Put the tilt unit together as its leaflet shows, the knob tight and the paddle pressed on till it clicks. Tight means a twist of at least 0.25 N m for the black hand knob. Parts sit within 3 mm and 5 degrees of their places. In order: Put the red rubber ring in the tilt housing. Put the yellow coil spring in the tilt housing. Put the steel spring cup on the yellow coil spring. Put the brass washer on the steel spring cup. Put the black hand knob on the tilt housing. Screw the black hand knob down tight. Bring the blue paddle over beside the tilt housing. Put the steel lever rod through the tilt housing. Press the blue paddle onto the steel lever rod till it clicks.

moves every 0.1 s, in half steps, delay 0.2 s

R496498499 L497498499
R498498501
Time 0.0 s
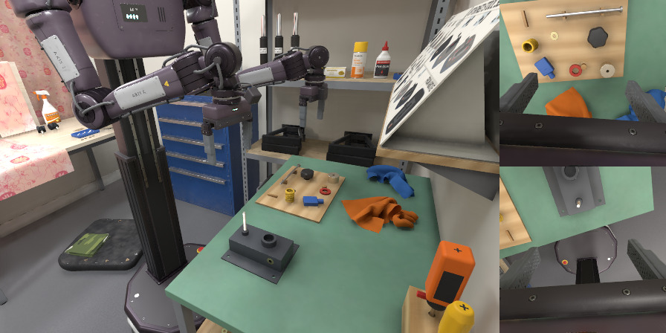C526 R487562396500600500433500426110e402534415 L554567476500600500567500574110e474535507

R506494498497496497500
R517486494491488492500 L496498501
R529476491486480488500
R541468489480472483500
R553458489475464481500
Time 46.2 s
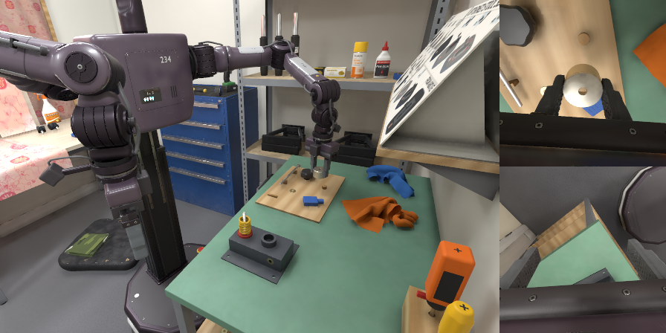C526 R444581346500600500450500587110e373489348 L558611457500600500560500420044e530511519

L429478430e507492445
L429480429e506488439
L428478427e503482430
L427476425e499476425
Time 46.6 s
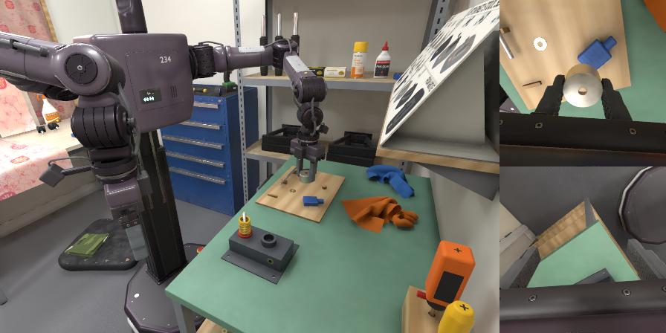C526 R444581346500600500450500587110e373489348 L543606442500600500560500420044e532510510

L426476427e494476424
L420478429e488474418
L422476428e484478417
L426474427e477480415
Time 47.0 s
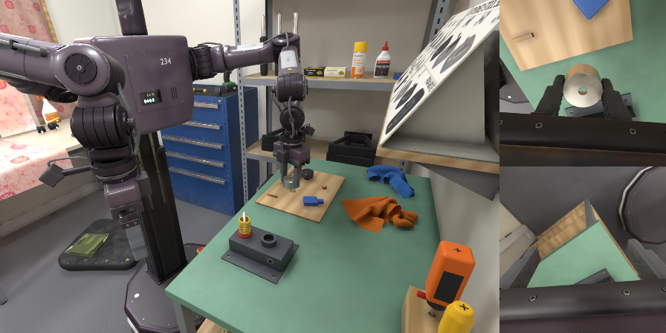C526 R444581345500600500450500587110e373490348 L527602426500600500560500420044e531506494

L426476427e468472414
L427478431e465478419
L430486434e465494425
L434496439
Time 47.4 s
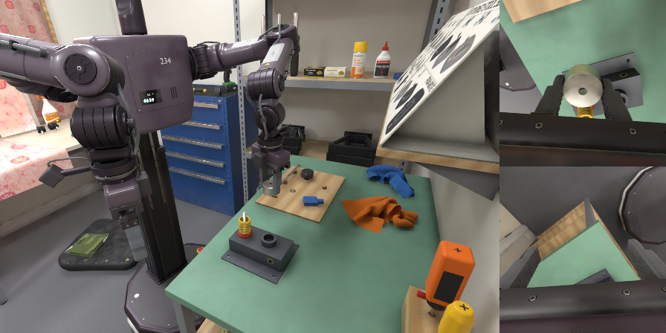C526 R444581345500600500450500587110e373490348 L510597409500600500560500420044e526500476

L446510450
L461522464
L479534481
L494538496
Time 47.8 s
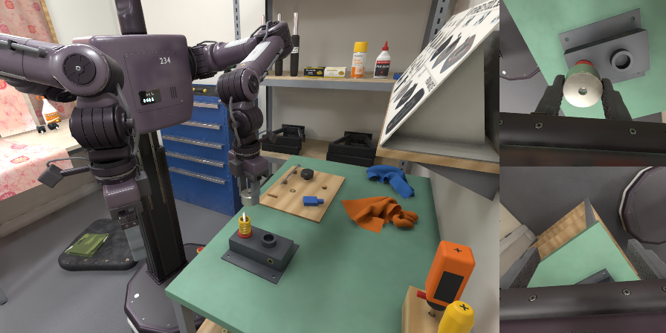C526 R443581345500600500450500587110e373490348 L496596396500600501560501420044e518500461

L499532503
L499520503
L499508503
hold
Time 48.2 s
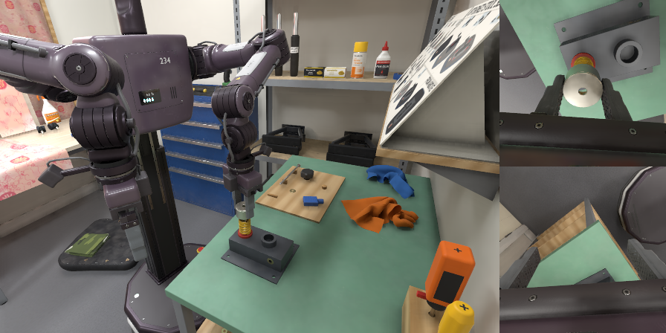C526 R444581345500600500450500587110e373489348 L493604393500600501560501420044e516505457

hold
hold
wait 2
L500500506
L502500506
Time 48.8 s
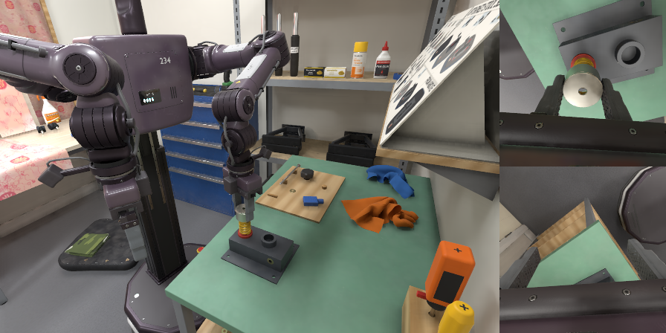C526 R444581345500600500450500587110e373489348 L493605393500600500560500420044e516506456

hold
hold
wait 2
L498500501
L496504501
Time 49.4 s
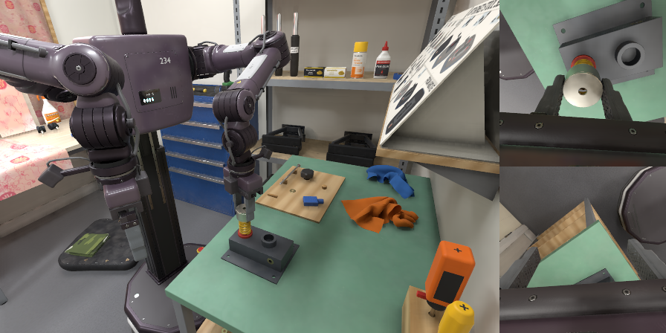C526 R444581345500600500450500587110e373489348 L493605393500600500560500420044e516506457

L497508503
L499510503
L501512502
L499498504
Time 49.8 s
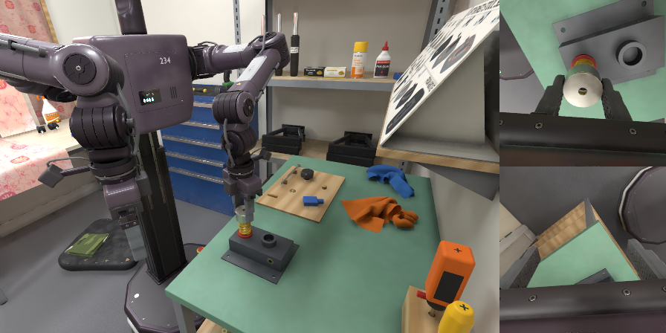C526 R444581345500600500450500587110e373489348 L493606393500600500560500420044e516507456

L499498504
hold
hold
hold
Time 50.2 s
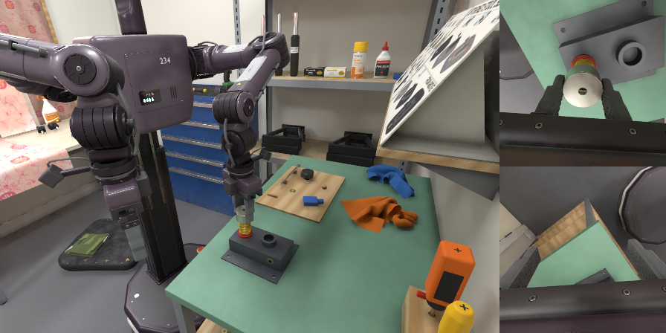C526 R444581345500600500450500587110e373490348 L493606393500600500560500420044e516507456

hold
hold
hold
L501500502
L500500500
